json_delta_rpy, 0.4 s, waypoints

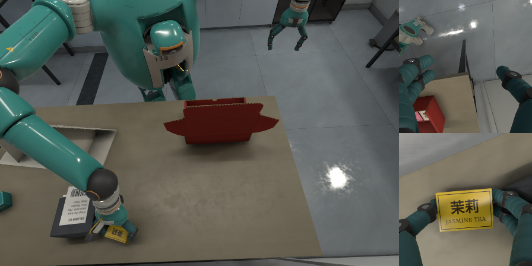R 558 -441 827, 25 -29 -92, -76 -65 0, 63, tips 0 -41 145, 12 39 146, -12 40 146. L 308 425 972, 0 0 -100, 70 72 0, 88, tips 0 53 145, 12 -52 147, -12 -52 147. Base. Camera 742 -234 1491, -45 25 -86, 53 85 -4

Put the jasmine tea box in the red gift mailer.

{"right": {"position": {"x": -23.7, "y": 32.8, "z": 42.4}, "rotation": {"roll": 0.6, "pitch": 0.3, "yaw": 0.5}, "grip": 0.39, "thumb": {"thumb_x": 0.0, "thumb_y": 21.6, "thumb_z": -4.0}, "index": {"index_x": 0.0, "index_y": -17.5, "index_z": -3.0}, "middle": {"middle_x": 0.0, "middle_y": -16.5, "middle_z": -2.6}}, "left": {"position": {"x": -0.1, "y": 0.0, "z": 0.0}, "thumb": {"thumb_x": 0.0, "thumb_y": -0.2, "thumb_z": 0.0}, "index": {"index_x": 0.0, "index_y": -0.4, "index_z": 0.0}, "middle": {"middle_x": 0.0, "middle_y": -0.4, "middle_z": 0.0}}, "base": {"forward": -0.1, "left": 0.2, "turn_left": 0.0}}
